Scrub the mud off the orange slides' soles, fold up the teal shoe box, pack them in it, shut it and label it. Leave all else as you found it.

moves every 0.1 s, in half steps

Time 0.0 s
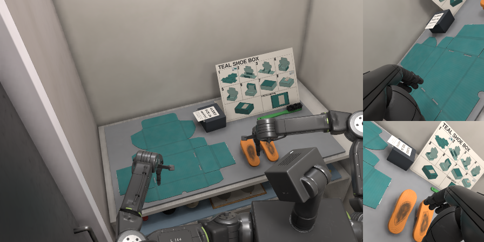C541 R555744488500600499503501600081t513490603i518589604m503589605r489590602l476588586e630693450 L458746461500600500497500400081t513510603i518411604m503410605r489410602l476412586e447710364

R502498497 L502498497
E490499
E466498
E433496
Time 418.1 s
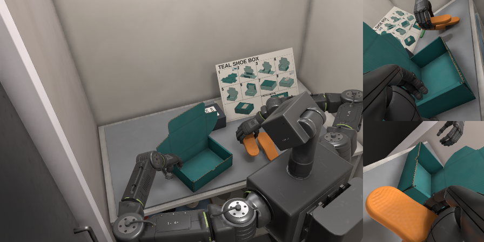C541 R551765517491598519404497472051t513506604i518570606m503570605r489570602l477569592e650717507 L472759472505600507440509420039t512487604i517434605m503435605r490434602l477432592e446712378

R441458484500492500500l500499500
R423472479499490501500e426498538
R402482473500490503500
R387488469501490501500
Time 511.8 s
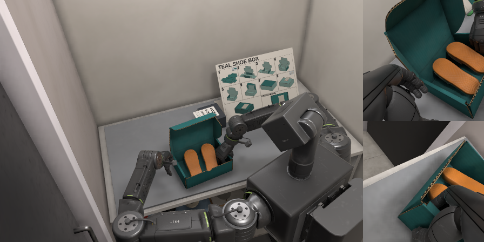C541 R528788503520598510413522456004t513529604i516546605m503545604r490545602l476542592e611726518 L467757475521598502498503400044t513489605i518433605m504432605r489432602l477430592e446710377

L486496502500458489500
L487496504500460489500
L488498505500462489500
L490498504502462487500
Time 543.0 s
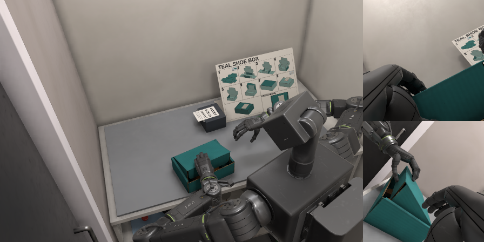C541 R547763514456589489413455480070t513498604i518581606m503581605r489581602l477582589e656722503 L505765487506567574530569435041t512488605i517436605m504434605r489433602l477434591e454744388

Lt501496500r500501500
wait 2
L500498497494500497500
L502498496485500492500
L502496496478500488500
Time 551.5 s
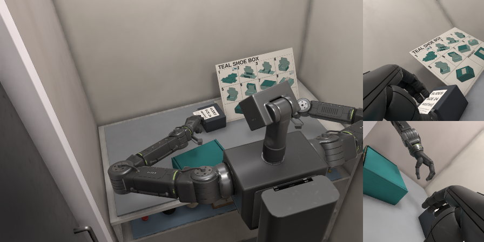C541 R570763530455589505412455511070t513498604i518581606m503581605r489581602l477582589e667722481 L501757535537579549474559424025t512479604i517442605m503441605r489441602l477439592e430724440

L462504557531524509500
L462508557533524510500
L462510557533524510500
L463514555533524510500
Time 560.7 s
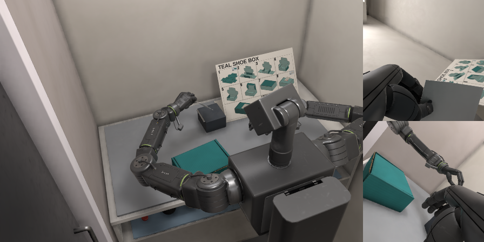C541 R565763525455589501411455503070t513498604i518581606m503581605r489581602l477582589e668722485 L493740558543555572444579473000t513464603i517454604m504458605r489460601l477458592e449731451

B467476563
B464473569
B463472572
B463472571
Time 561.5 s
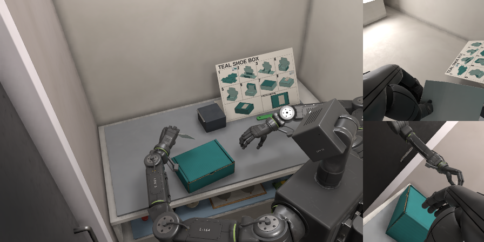C541 R553763501458589484416455469070t513498604i518581606m503581605r489581602l477582589e662723503 L474740505513555583458579455000t513464603i517454604m504458605r489460601l477458592e472731389

B488491523
hold
hold
hold
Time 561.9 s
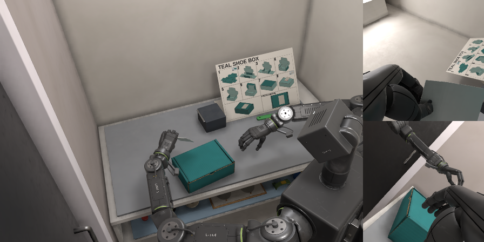C541 R552763500458589483417455467070t513498604i518581606m503581605r489581602l477582589e660723505 L473741502511555583460579453000t513464603i517454604m504458605r489460601l477458592e476731384

hold
Lt498495498i501503499
hold
hold
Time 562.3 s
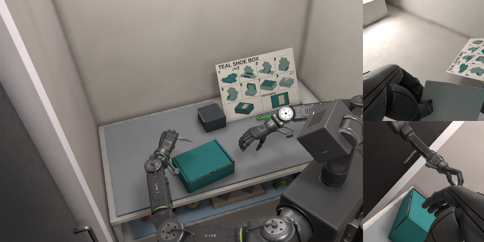C541 R552763500458589483417455467070t513498604i518581606m503581605r489581602l477582589e661722505 L473740501511555583459579454000t513464603i518454604m504458605r489460601l477458592e476731383

hold
Rt501500500
Rt516509502i501507498m500504500r500501500
Rt540531495i502522491m500515499r500509499l499502499
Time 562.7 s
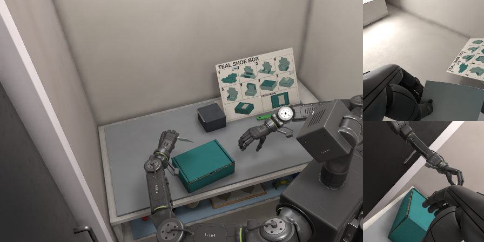C541 R552763500458589483417455467069t523503606i518585604m503584605r489582602l477582589e661722505 L473740501511555583459579454000t513464603i518454604m504458605r489460601l477458592e476731384

Rt547554480i504531484m500534491r499517496l496509495
Rt528567464i504528481m500540482r497533485l493514491
Rt495561463m501529483r496530482l492517486
hold
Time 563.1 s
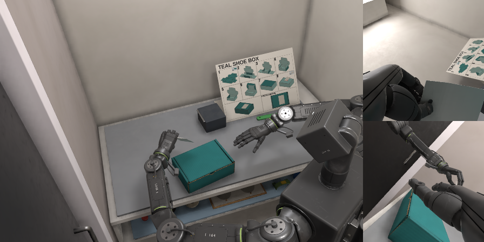C541 R552763500458589483417455467032t558577568i522617585m504626588r486617586l469598578e661722505 L473740501511555583459579454000t513464603i518454604m504458605r489460601l477458592e476731384

Rt486517489i500505495m500505496r499507493l497507492
Rt493506496i500503497r500503497l498503496
Rt497502499 L502498496
R498500501l499502497 L508500497501494502500
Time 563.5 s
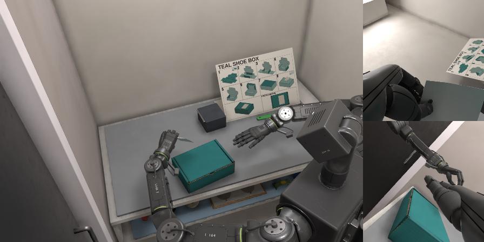C541 R552763500458589483417455467025t547587562i522620582m503629586r485622582l467600575e661722505 L473740501511555583459579454000t513464603i518454604m504458605r489460601l477458592e476731383

R494502506501500497500m500500499 L515502497502488503500
R492504510502502496500 L524502496502480506500
R490506514502502496500m500500499 L530502494503476508500
R490506517504502495500 L536504493503472508500
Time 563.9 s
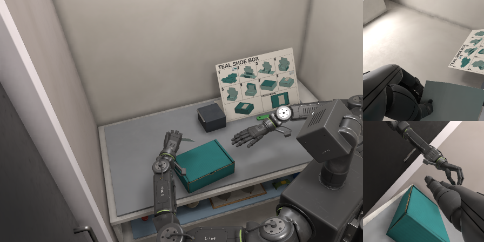C541 R550764502460590484416457467025t547587562i522620582m503629585r485622582l467601575e659723505 L476741501500554584462578450000t513464603i518454604m504458605r489460601l477458592e476733380

R489508519503502493500 L540506492504468509500
R487510523503502493500m500500501 L543508493504466509500
R484512526503502493500 L546508493504464509500
R482512527503502493500 L546508493504464509500
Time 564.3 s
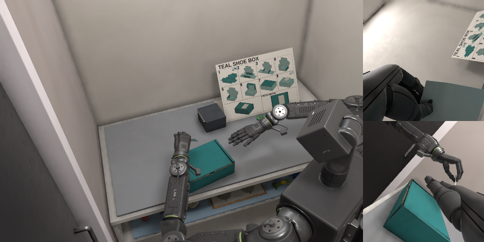C541 R548766506463592485414460468025t547587562i522620582m503629586r485622582l467601575e656724507 L483742500480552583469577444000t513464603i518454604m504458605r489460601l477458592e477738377

R482512527504504492500 L546510493504464509500
R481514525503504491500 L543510493504466509500
R479514526503504491500 L542510494504466509500
R479512526504502492500 L543510495504468509500
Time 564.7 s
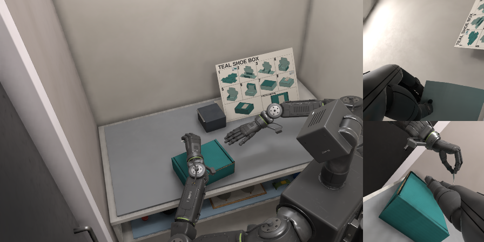C541 R545768511468594487412465469025t547587562i522620582m503629586r485622582l467601575e651726508 L489744499461549578476577441000t513464603i518454604m504458605r489460601l477458592e481745378

R480512528504502492500 L541512496504468509500
R482512527504502492500 L542514494504470509500e533540531
R482512527504504492500 L543516493503468508500
R484512526504504492500 L546518493503470508500
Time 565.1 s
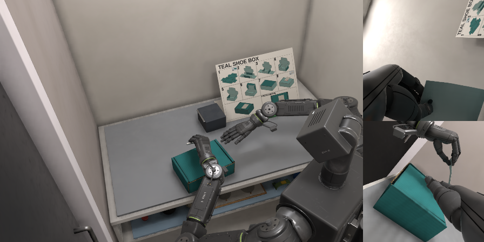C541 R542771516472595489410470469025t547587562i522620582m503629586r485622582l467601575e646727510 L496747499446545571483577438000t513464603i518454604m504458605r489460601l477458592e486753383

R482512524503502493500 L545520496503470508500
R482510524503502493500 L544520494503470508500
R483510521503502493500 L542518494503472508500
R486508519504502495500 L537516494503474508500
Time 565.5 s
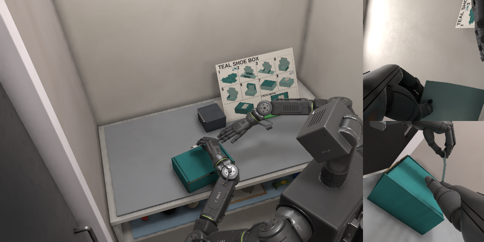C541 R539773521476597491408474470025t547587562i522620582m503629586r485622582l467601575e641728511 L502750498433541562490577437000t513464603i518454604m504458605r489460601l477458592e494760388

R488508515504502495500 L531514496503476508500
R491506511502502496500 L527512497502480506500t500495498m500504497
R494504509 L521508495502486503500
L514506495501492502500
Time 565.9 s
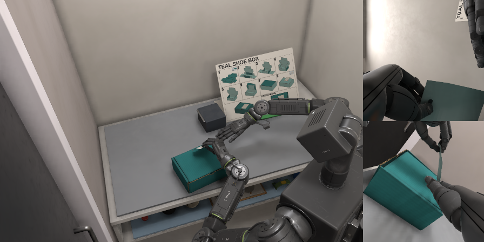C541 R538774523477597492408476470025t547587562i522620582m503629586r485622582l467601575e638728512 L506752498425539554494578437000t513464603i518454604m503459605r489460601l477458592e500764393

R498500501502500499500 Le503500508
Re495492503
hold
hold
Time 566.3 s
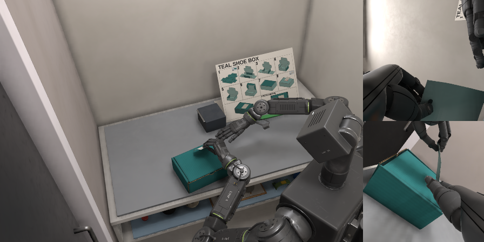C541 R538775523478597492407477470025t547587562i522620582m503629586r485622582l467601575e638728512 L507752497425538554495578437000t513464603i518454604m503459605r489460601l477458592e501764394

hold
hold
L499500496503502501500
L499504496503504501500
L498508494503508501500
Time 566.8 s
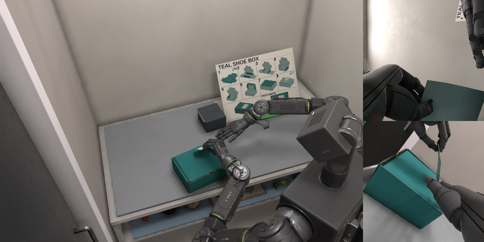C541 R538775523478597492407477470025t547587562i522620582m503629586r485622582l467601575e638727512 L507753497425538555494578438000t513464603i518454604m503459605r489460601l477458592e500764393

L498510494504508499500
L498508494
L499508496
L501506497
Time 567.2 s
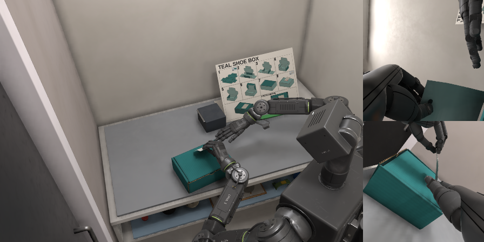C541 R538774523478597492407477470025t547587562i522620582m503629586r485622582l467601575e638727512 L507754497427537558492579439000t513464603i518454604m503459605r489460601l477458592e500765391

L501508497
L503512493
L505516489
L506518484
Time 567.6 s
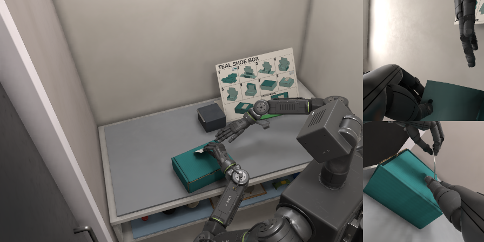C541 R538775523478597492407477470025t547587562i522620582m503629586r485622582l467601575e638727512 L507757496427537558492579440000t513464603i518454604m503459605r489460601l477458592e500765390

L508520480
L508522480501500502500
L507524481
L505524482
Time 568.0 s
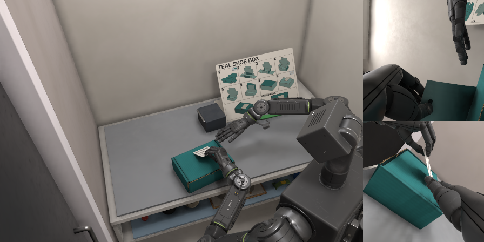C541 R538774523478597492407477470025t547587562i522620582m503629586r485622582l467601575e638727512 L508760494427536558492579440000t513464603i518454604m503459605r489460601l477458592e501767388

L505522482503500501500
L505520487504500502500i499503499m500503499
L503520491
L503518493
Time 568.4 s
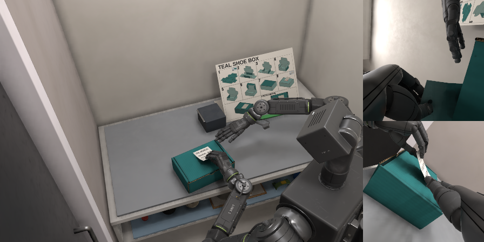C541 R538774523478597492407477470025t547587562i522620582m503629586r485622582l467601575e638727512 L509764492427535559491580441000t513464603i517454604m503459605r489460601l477458592e502769385

L503516493503500501500e501498497
L503512493
L502510496
hold
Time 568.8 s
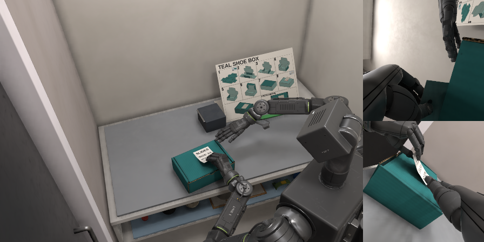C541 R538775523478597492407477470025t547587562i522620582m503629586r485622582l467601575e638727512 L509766491427534559491581442000t513464603i517454604m503459605r489460601l477458592e502769385

hold
L501500497
hold
hold
